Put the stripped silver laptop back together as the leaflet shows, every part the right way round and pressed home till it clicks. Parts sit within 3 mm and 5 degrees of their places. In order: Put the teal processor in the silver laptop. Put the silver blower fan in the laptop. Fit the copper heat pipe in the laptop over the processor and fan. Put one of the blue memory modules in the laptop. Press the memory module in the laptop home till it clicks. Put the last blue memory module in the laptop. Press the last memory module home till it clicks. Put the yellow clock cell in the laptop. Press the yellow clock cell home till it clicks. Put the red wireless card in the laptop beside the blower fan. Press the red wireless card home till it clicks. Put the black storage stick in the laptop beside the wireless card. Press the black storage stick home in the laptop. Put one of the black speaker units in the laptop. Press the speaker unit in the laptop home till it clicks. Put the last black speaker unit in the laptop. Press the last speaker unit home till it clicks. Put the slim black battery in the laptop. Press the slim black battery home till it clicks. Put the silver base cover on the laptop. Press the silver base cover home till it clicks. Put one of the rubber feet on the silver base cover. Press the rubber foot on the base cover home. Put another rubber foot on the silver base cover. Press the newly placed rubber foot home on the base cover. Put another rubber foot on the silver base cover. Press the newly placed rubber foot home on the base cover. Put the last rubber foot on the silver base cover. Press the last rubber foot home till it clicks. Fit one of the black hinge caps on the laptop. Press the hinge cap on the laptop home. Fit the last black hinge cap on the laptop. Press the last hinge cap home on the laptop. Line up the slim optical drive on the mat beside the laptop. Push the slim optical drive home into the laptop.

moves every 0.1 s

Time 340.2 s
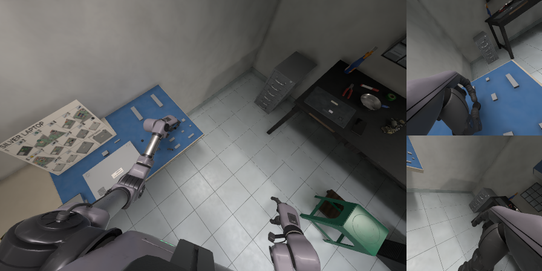C568 R587682227500600500532500595056t515498624i525595626m505544574r489540566l473538560e566618125 L453712348502600502439503421005t515469609i522444610m505455563r488458556l472460551e430648251 E519569

L453495483500499500500
L445499481
L443500480
L442500480
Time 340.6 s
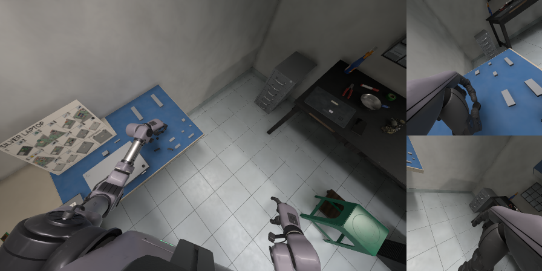C568 R587682227500600500532500595056t515498624i525595626m505544574r489540566l473538560e566618125 L434711341502600502440503420005t515469609i522444610m505455563r488458556l472460551e410644244 E519569

L442500479
L442501479499499500500
L443500479
L443500480
